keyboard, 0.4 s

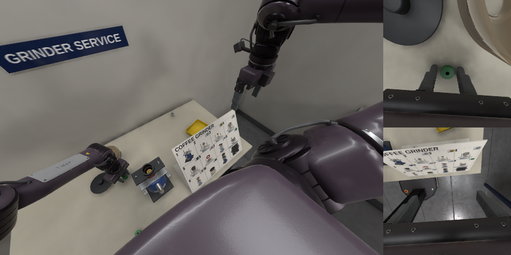R 192 288 366, 0 100 0, 79 0 62, 110. L -379 737 243, 0 100 0, 37 0 93, 37. Base. Camera 751, 0 77 64, 100 0 0

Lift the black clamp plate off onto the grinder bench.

L> r6 w1 e2 z5
